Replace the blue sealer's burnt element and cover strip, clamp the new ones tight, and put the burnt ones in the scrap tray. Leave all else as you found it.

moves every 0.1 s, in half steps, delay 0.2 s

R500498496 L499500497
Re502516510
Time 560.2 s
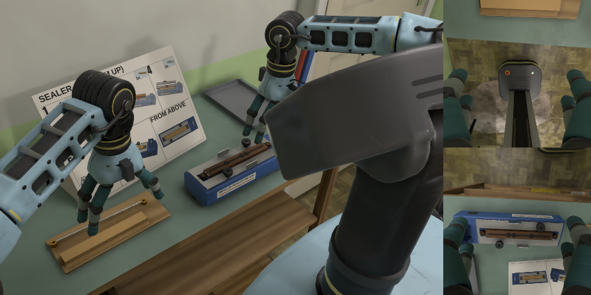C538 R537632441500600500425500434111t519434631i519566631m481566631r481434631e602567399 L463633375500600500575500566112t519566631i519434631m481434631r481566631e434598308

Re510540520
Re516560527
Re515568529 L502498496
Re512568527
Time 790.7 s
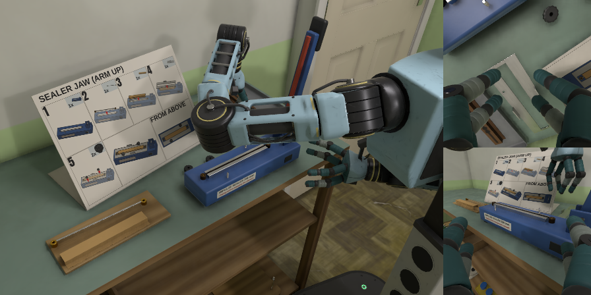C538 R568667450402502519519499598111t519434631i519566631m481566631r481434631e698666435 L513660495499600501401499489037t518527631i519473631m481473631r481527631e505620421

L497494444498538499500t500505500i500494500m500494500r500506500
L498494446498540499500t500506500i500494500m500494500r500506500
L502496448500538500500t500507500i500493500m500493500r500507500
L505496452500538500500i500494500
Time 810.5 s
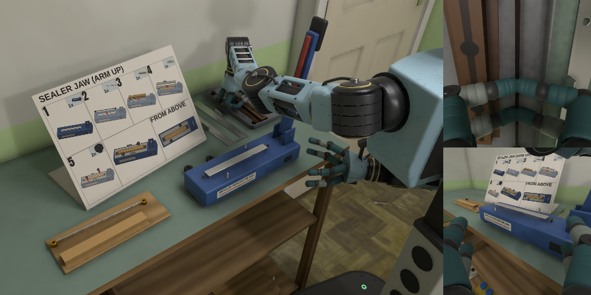C538 R568667450402502519519499598111t519434631i519566631m481566631r481434631e698666435 L521688543500600500419500441000t519505608i519494608m481494608r481505608e535626468

L501502498
L501502498
L501504498
hold
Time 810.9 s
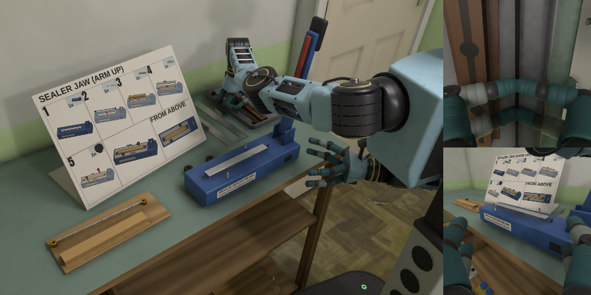C538 R568667450402502519519499598111t519434631i519566631m481566631r481434631e698666435 L521688543500600500419500441000t519505608i519494608m481494608r481505608e535626468

L501498498
hold
hold
hold
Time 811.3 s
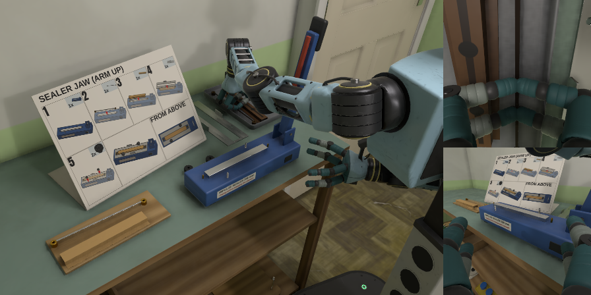C538 R568667450402502519519499598111t519434631i519566631m481566631r481434631e698666435 L521688543500600500419500441000t519505608i519494608m481494608r481505608e536626469

hold
hold
Lt500494495i500510492m500510492r500490492
L502498496t500499499i500502498m500503498r500497498
Lt500507501i500493501m500493501r500507501
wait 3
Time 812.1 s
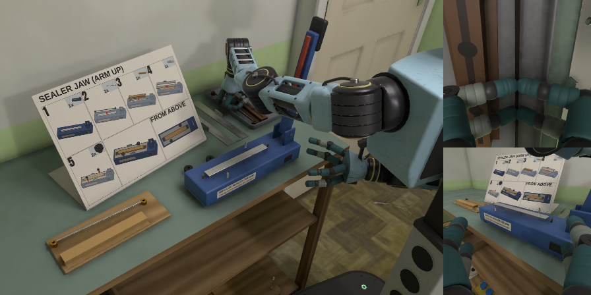C538 R568667450402502519519499598111t519434631i519566631m481566631r481434631e698666435 L521688543500600500419500441001t519509609i519492608m481492609r481508609e535626468

L503496499
L503486497
L502476496
L502466496
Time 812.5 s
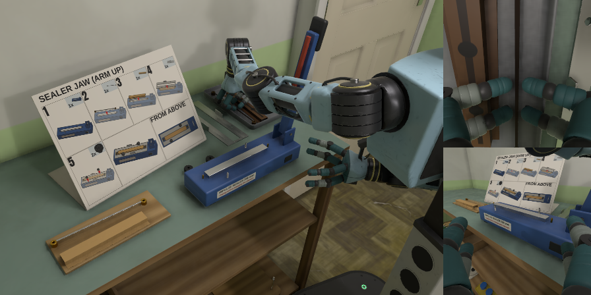C538 R568667450402502519519499598111t519434631i519566631m481566631r481434631e698666435 L521688543500600500420500441009t519512609i519487609m481488609r481512609e535626468

L503462499
L503470499
hold
hold
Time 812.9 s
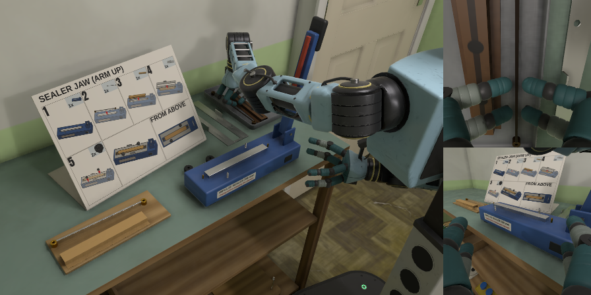C538 R568667450402502519519499598111t519434631i519566631m481566631r481434631e698666435 L521683543500600500419500441009t519512609i519487609m481488609r481512609e534625468

hold
L502496496
L498486481
L494474464500502500500
L490464449500504500500
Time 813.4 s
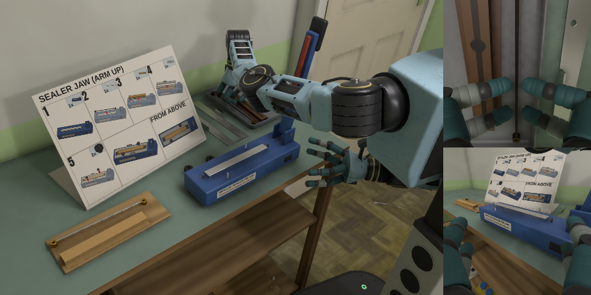C538 R568667450402502519519499598111t519434631i519566631m481566631r481434631e698666435 L521682543500600500420500441009t519512609i519487609m481488609r481512609e533625468

L488458439500506500500
L485460433500508500500
L486464430500508500500
L484470426498514499500
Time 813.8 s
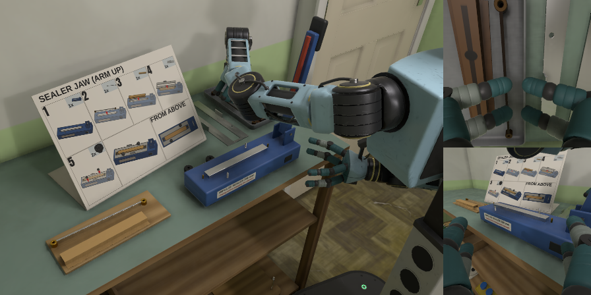C538 R568667450402502519519499598111t519434631i519566631m481566631r481434631e698666435 L519677536500600500418500442009t519512609i519487609m481488609r481512609e525627460

L481472423498520499500
L480472420498526499500
L479472417498528499500
L478472415498530499500
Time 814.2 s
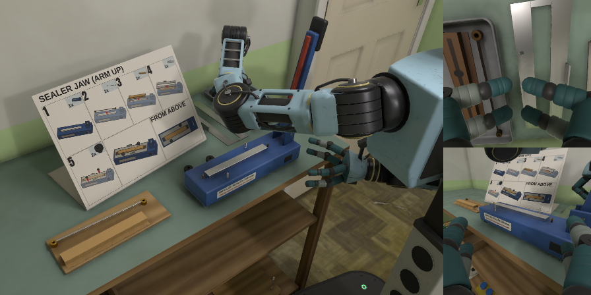C538 R568667450402502519519499598111t519434631i519566631m481566631r481434631e698666435 L516671524499600501414500448009t519512609i519487609m481488609r481512609e517628448

L478474410496530498500t500501500m500499500r500501500
L477476408496532498500
L474480404498532499500
L471482405498532499500
